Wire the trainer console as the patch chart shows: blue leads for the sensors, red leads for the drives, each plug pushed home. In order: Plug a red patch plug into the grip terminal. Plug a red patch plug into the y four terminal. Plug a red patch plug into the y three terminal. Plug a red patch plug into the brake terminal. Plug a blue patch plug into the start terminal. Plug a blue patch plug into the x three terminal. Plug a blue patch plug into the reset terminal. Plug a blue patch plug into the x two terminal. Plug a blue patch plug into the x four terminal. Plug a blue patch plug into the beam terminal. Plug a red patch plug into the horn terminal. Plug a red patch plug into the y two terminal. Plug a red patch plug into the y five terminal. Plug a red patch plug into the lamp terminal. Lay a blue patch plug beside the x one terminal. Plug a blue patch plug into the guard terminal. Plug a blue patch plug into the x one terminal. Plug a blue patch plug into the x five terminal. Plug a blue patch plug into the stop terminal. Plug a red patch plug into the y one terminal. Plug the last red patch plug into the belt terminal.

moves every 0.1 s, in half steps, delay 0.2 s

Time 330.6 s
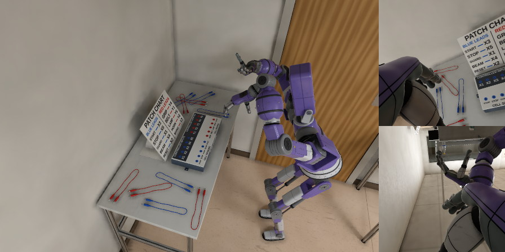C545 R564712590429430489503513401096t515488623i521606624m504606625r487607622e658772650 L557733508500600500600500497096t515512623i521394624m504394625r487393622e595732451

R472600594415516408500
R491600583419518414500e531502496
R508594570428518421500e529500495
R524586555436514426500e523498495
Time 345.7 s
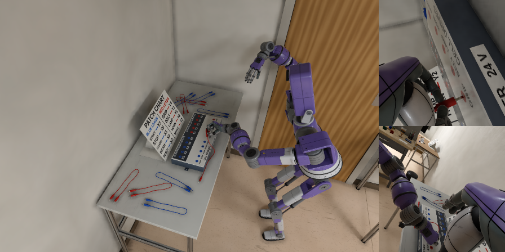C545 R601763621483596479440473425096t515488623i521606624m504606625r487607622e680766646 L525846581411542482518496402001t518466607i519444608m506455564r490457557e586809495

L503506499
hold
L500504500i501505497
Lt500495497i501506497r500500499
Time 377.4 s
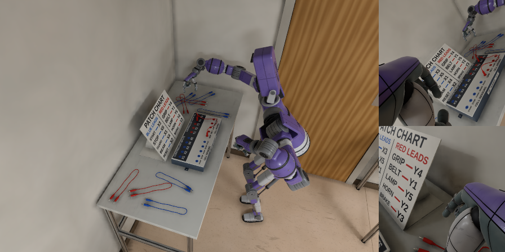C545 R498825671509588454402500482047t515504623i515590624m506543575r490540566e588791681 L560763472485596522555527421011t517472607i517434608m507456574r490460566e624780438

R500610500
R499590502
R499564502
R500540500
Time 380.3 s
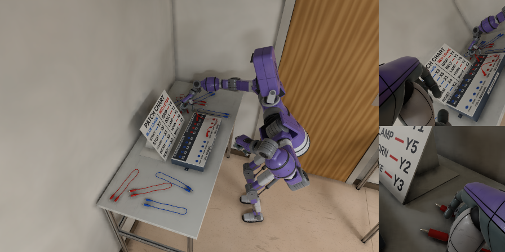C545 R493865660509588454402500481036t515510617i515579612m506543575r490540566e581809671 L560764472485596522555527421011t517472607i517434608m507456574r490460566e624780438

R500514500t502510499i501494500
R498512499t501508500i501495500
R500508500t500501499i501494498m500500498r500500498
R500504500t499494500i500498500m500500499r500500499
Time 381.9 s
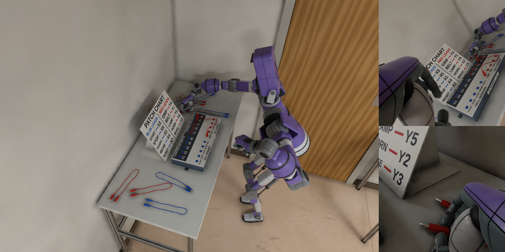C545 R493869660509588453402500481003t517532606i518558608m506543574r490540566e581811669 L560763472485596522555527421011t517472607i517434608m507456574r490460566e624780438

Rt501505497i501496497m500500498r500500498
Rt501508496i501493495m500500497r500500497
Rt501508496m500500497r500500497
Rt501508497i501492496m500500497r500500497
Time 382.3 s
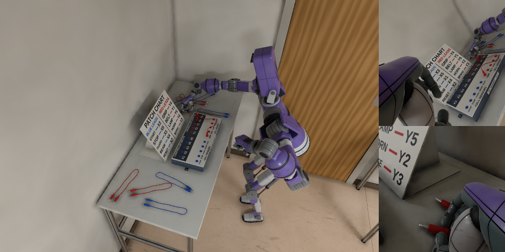C545 R493869660509588453402500481001t517533606i519556608m506543574r490541566e581810669 L560763472485596522555527421011t517472607i517434608m507456574r490460566e624780438

Rt501508496m500500497r500500497
Rm500500497
Rm500500497r500500497
hold
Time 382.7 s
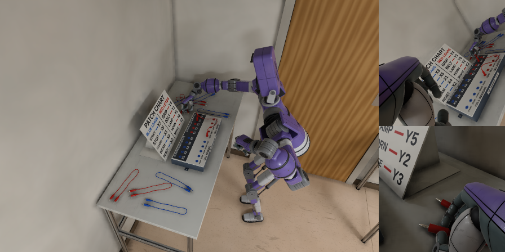C545 R493869660509588453402500481000t518535606i519556608m506543570r490541561e581811669 L560763472485596522555527421011t517472607i517434608m507456574r490460566e624780438

Rm500500497r500501497
hold
Rm500500497r500501498
hold
hold
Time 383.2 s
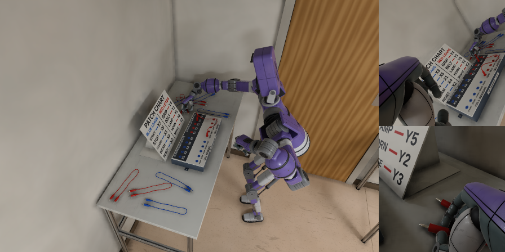C545 R493869660509588453402500481000t518535606i519556608m506543565r490542557e581811669 L560763472485596522555527421011t517472607i517434608m507456574r490460566e624780438

R500492500m500501499r500501499
R500484500
R502468501
R503452499
R500432500
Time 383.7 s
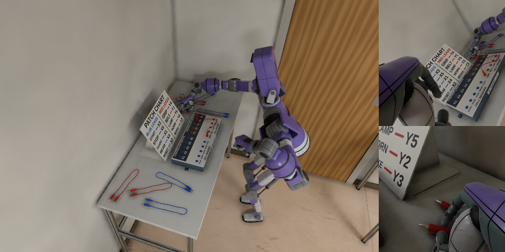C545 R493867660509588453402500481000t518535606i519556608m506544563r490543556e581810670 L560763472485596522555527421011t517472607i517434608m507456574r490460566e624780438

R500414500e512460527
R503390503e514450532
R509376505e517448531
R515366505e518448529
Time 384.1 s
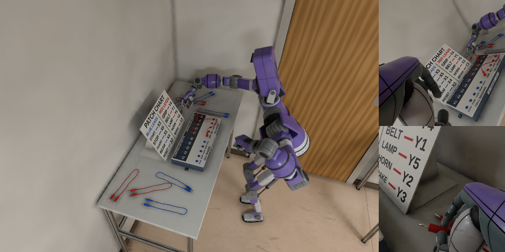C545 R493854660509588454402500481000t518535606i519556608m506544563r490543556e584805675 L560763472485596522555527421011t517472607i517434608m507456574r490460566e624780438

R519368506e516450522
R521368505e513450519
R521370505
R521370505
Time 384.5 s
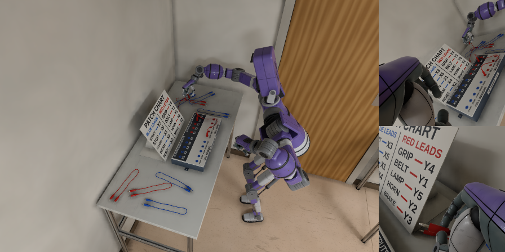C545 R496829661509588454402500481000t518535606i519556608m506544563r490543556e588794681 L560763472485596522555527421011t517472607i517434608m507456574r490460566e624780438

R519368506
R517368506
R519366506
R521370505
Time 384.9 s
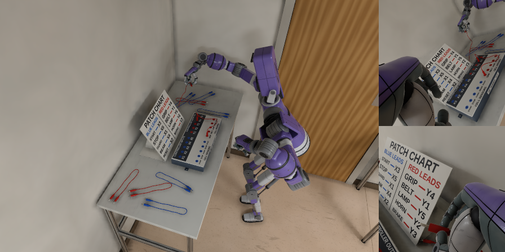C545 R500802662509588454402500481000t518535606i519556608m506544563r490543556e588785683 L560764472485596522555527421011t517472607i517434608m507456574r490460566e624780438

R523370506e475440487
R528370505e474432485
R535376510e482434483
R548384514
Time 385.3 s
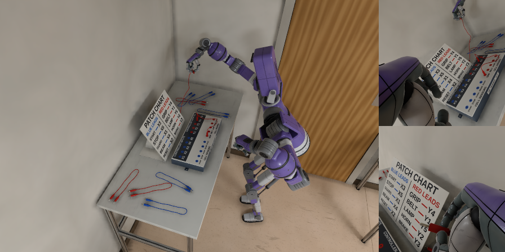C545 R504775663509588453402500481000t518535606i519556608m506544563r490543556e583775681 L560764472485596522555527421011t517472607i517434608m507456574r490460566e624780438

R562390523
R580406531
R595426536e544456515
R609458541e571478533
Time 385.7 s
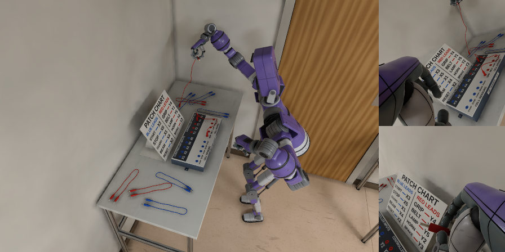C545 R514751666509588453402500481000t518535606i519556608m506544563r490543556e581762678 L560763472485596522555527421011t517472607i517434608m507456574r490460566e624780438

R616488544e583506541
R614528538e598542546
R599564527500498500500
R567596508506496500500t501508497i502491495m500501500
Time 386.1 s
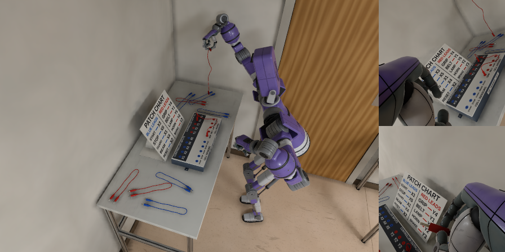C545 R535740674508588454402499481000t518535606i519556608m506544563r490543556e594757683 L560764472485596522555527421011t517472607i517434608m507456574r490460566e624780438

R535614491516496501500
R501622473528494505500
R479624457535492508500
R463620441545490511500
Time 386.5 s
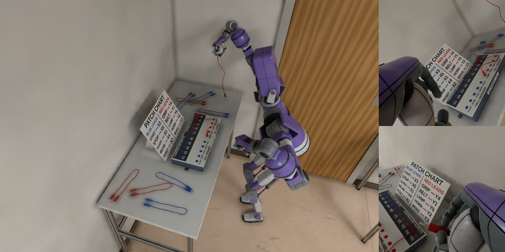C545 R550757677508591458402500480001t518535606i519556608m506545563r490543555e616769690 L560763472485596522555527421011t517472607i517434608m507456574r490460566e624780438

R454610430551488513500
R447594419556486517500
R440586408559486518500
R435578398563486521500
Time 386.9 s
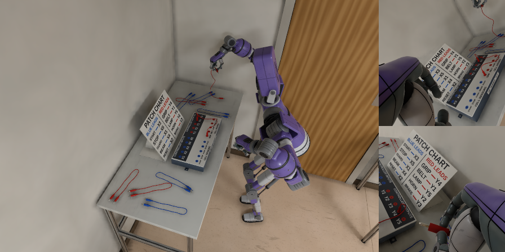C545 R544781668504599487403500474001t518535606i519555608m506545563r490543555e627772691 L560763472485596522555527421011t517472607i517434608m507456574r490460566e624780438

R435570393562484523500
R433564391561484525500e365520480
R432560390559484526500e348524461
R432560395558484528500e345532441
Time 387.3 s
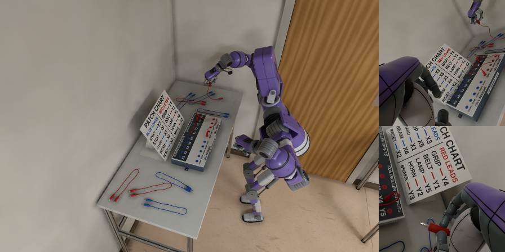C545 R531797650490595530406502465001t518535606i519555608m506545563r490543555e612773690 L560763472485596522555527421011t517472607i517434608m507456574r490460566e624780438

R433566397556484529500
R440576404550486527500
R444588409544488525500
R454604425539490522500e422566419
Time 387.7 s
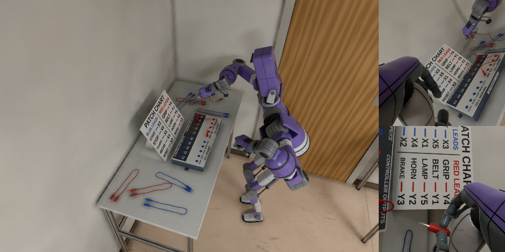C545 R516809631470572562410501456001t518535606i519555608m506545563r490543555e582780680 L560764472485596522555527421011t517472607i517434608m507456574r490460566e624780438

R464614444532490519500e450566430
R481610464521492513500e474560451
R494592481511494506500e493550472
R498566493e501534485
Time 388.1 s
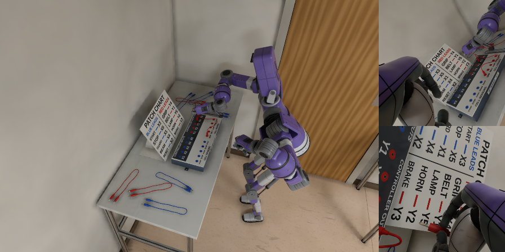C545 R506827616456547577413500451001t518535606i519555608m506545563r490543555e565793664 L560763472485596522555527421011t517472607i517434608m507456574r490460566e624780438

R501544498502498501500e503520492
R500522500
R501508498
hold
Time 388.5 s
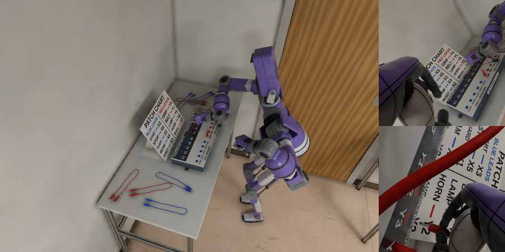C545 R505841614453542578414500449001t518535606i519555608m506545563r490543555e564800659 L560763472485596522555527421011t517472607i517434608m507456574r490460566e624780438

hold
hold
hold
R500502500
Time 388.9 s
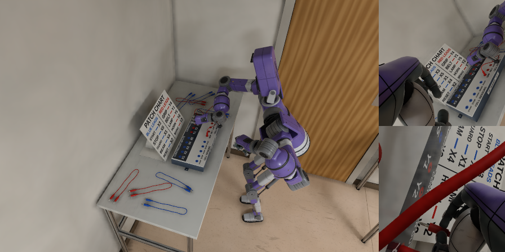C545 R505842614453542578414500449001t518535606i519555608m506545563r490543555e564801659 L560763472485596522555527421011t517472607i517434608m507456574r490460566e624780438

R501508498
R501512498
R501512498
R501512498
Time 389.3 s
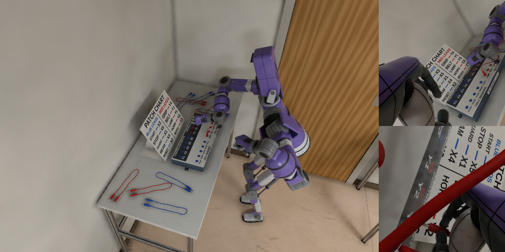C545 R505843614453542578414500449001t518535606i519555608m506545563r490543555e564801659 L560763472485596522555527421011t517472607i517434608m507456574r490460566e624780438

R501512496t501507496i501493495
R501510496t500505498i500495497m500500499
R501508496t500503499i500496498m500499500
R503506497r500500501
